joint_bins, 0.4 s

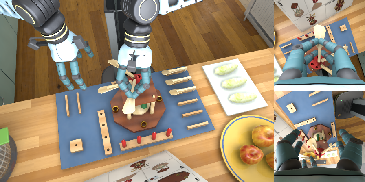R joints 90 40 -74 92 -84 98 62, 509 -139 243, 3 18 -98, -99 14 0, 99, tips 19 -58 131, 19 58 131, -19 58 131, -19 -58 131. L joints 101 18 -92 82 -99 76 -36, 587 5 239, 42 -12 -90, -22 -98 3, 0, tips 19 4 130, 19 -7 131, -19 -10 131, -19 10 131. Torso joints 786. Base. Camera 886 -4 738, -51 4 -86, 8 100 0

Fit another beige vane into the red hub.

128 128 128 128 128 128 128 226 128 128 128 128 128 128 128 128 128 128 128 128 126 128 127 128 126 126 129 0 128 128 128 128 128 128 128 128 128 128 128 128 128 128 128 128
